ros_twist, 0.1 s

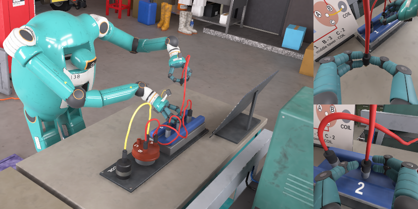R 623 151 108, 89 20 -40, 26 -96 11, 29, tips 0 -24 130, 12 21 131, -12 22 130. L 478 379 176, 63 -43 -64, -66 -73 -16, 11, tips 0 16 130, 12 -13 129, -12 -13 131. Base. Camera 1305 -1166 922, -47 76 -45, 82 57 10

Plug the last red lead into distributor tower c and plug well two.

right_twist: {linear: {x: 0.003, y: 0.004, z: 0.005}, angular: {x: 0.00, y: 0.00, z: 0.00}}
right_gripper: {position: 0.034}
right_thumb: {thumb_x: 0.000, thumb_y: 0.000, thumb_z: 0.000}
right_index: {index_x: 0.000, index_y: 0.000, index_z: 0.000}
right_middle: {middle_x: 0.000, middle_y: 0.000, middle_z: 0.000}
left_twist: {linear: {x: 0.000, y: 0.000, z: 0.000}, angular: {x: 0.00, y: 0.00, z: 0.00}}
left_gripper: {position: 0.000}
left_thumb: {thumb_x: 0.000, thumb_y: 0.000, thumb_z: 0.000}
left_index: {index_x: 0.000, index_y: 0.000, index_z: 0.000}
left_middle: {middle_x: 0.000, middle_y: 0.000, middle_z: 0.000}
cmd_vel: {linear: {x: 0.000, y: 0.000}, angular: {z: 0.00}}
